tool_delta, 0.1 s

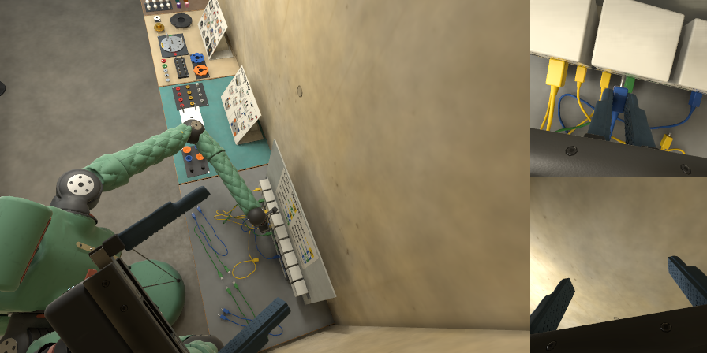R -1 253 50, 76 0 65, 60 36 -71, 110. L 152 1470 464, 32 94 10, 30 0 -95, 15. Base. Camera 2463, 9 89 45, 100 -10 0

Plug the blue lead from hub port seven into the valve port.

R500499499 L510500503500500500485 B500500500
